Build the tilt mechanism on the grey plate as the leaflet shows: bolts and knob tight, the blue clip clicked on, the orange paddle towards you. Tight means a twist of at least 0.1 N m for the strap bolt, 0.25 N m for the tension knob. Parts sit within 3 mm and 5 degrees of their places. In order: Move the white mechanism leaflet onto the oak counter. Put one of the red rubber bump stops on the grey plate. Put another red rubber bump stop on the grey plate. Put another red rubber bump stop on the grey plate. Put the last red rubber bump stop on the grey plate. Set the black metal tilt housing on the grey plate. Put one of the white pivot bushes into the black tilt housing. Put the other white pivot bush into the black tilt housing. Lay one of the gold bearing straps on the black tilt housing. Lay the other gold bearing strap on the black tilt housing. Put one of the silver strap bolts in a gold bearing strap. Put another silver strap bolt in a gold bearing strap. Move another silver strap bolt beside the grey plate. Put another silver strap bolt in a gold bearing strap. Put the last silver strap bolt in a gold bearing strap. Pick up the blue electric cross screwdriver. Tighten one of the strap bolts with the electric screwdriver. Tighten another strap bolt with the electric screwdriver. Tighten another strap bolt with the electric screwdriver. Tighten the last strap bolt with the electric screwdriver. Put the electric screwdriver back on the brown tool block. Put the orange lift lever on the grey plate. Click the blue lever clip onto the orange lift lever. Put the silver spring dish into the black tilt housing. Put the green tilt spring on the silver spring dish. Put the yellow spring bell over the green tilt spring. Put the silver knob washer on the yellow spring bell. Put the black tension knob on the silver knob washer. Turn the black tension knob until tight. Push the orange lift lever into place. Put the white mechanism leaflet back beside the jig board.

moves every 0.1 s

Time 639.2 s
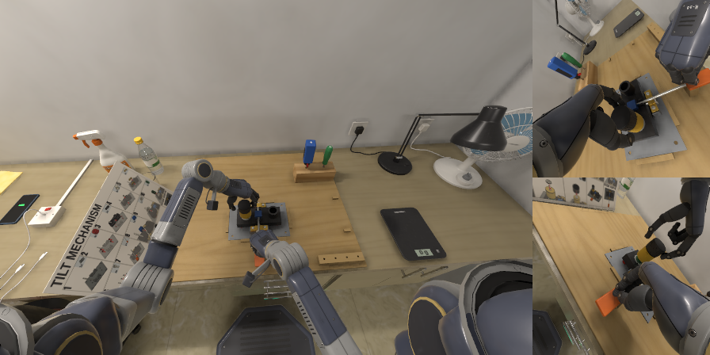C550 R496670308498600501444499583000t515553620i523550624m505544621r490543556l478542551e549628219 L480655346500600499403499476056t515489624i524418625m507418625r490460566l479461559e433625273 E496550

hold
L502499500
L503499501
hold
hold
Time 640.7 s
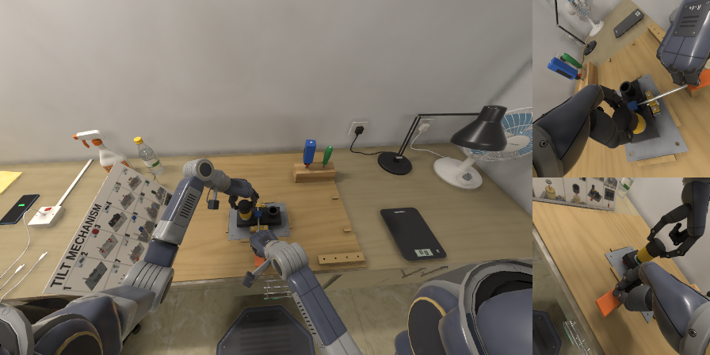C550 R496670308498600501444499583000t515553620i523550624m505544621r490543556l478542551e549628219 L480654346500600499403499476042t515483624i524426625m506425625r490460566l479461559e433624273 E496550

Lt500492499i500503499m500504499r500500499l500499499
Lt501484497i499507499m500509498r500500497l501500497
Lt501479495i499510498m499511497
Li499510498r500500497l501500497
Lt502479495i499512498m500512497r500500497l501500497
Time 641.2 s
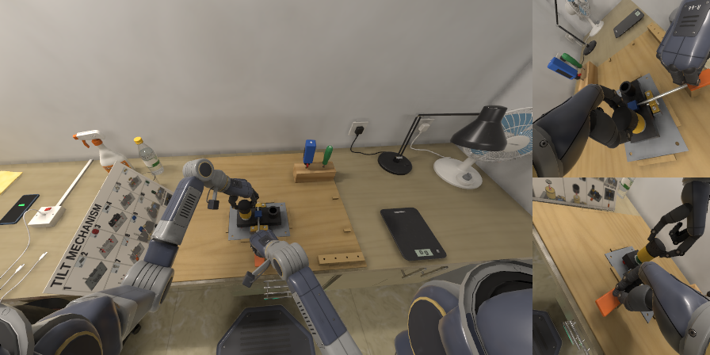C550 R496670308498600501444499583000t515553620i523550624m505544621r490543556l478542551e549628219 L480654346499600499403499476039t515480624i524427625m506426625r490460563l479461556e433624273 E496550

hold
Lr500500497l500500498
Ll500500498
Lr500499497l500499498
hold
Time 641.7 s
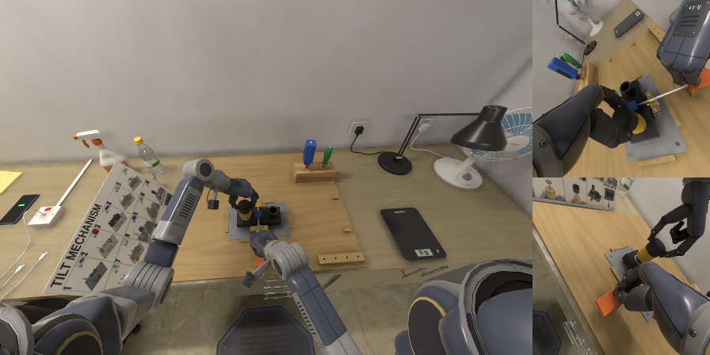C550 R496670308498600501444499583000t515553620i523550624m505544621r490543556l478542551e549628219 L480654346500600499403499476039t515481624i524427625m507426625r490460559l479461553e433624273 E496550

hold
L500499499500504500500r499499498l500499499
L500499499500508500500
L501499499500509500500
L501499498500509501500r500498499l500499499
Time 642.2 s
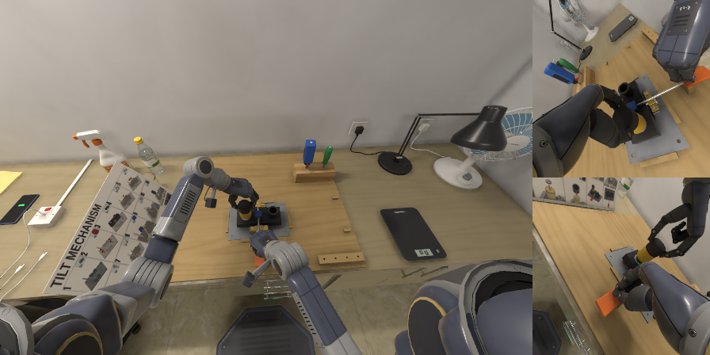C550 R496670308498600501444499583000t515553620i523550624m505544621r490543556l478542551e549628219 L480654346500600500401500484039t517481624i524427625m506427625r490459556l479459551e433623276 E496550

L500499498500509500500
L500499498500508500500
Lt496479495m500510497
hold
hold
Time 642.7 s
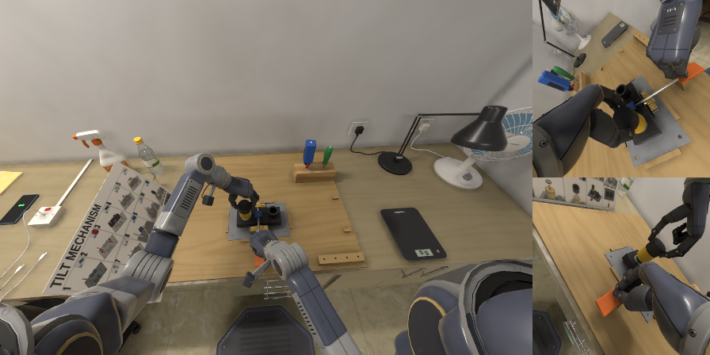C550 R496670307498600501444499583000t515553620i523550624m505544621r490543556l478542551e549628218 L480654346499600500400499494037t519480624i524427625m505428625r490457556l478458550e432621278 E496550

Lt495479495i499513497m501510497
Lt498481496m501511497
hold
hold
hold
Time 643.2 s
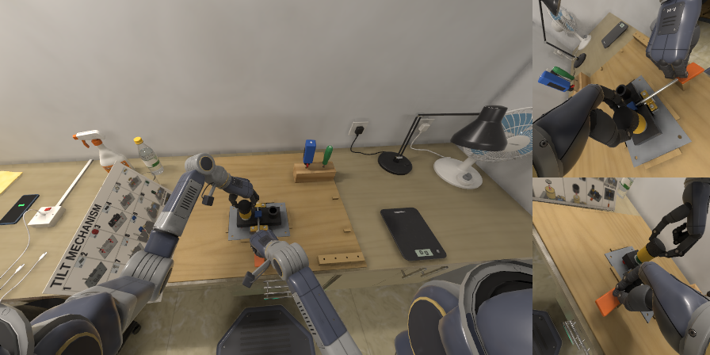C550 R496670307498600501444499583000t515553620i523550624m505543621r490543556l478542551e549628218 L480654346500600500400500494036t516479624i524428625m505428625r490457556l478458550e432621278 E496550

Lt498478495
L500500498499501500500
hold
hold
hold
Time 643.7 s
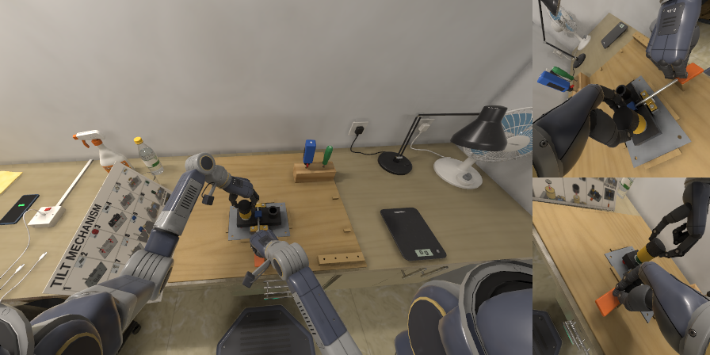C550 R496670308498600501444499583000t515553620i523550624m505543621r490543556l478542551e549628218 L481654346500600499400499494038t515480625i524427625m506428625r490457556l478458550e432621278 E496550

hold
Lt504479494i499511498m500512496
hold
Lm500511497
Li498512497
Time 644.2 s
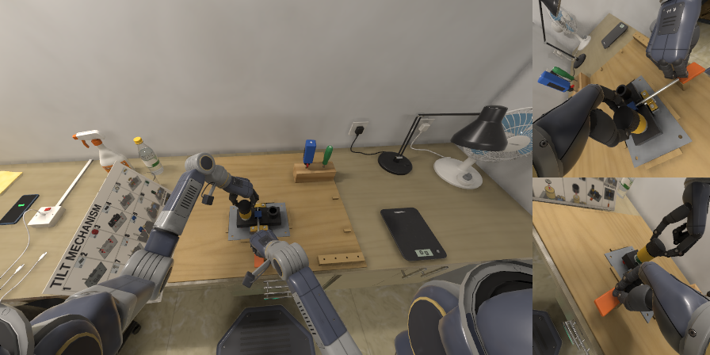C550 R496670307498600501444499583000t516554620i525550624m505545621r490543556l477542551e549628218 L481654346500600500400500494031t513477624i525430625m505431625r490457556l477458551e432621278 E496550

Rl501500500 Ll500500501
Lt504479495
hold
L500500495
Lt504477494i498513497m501510497l501500499
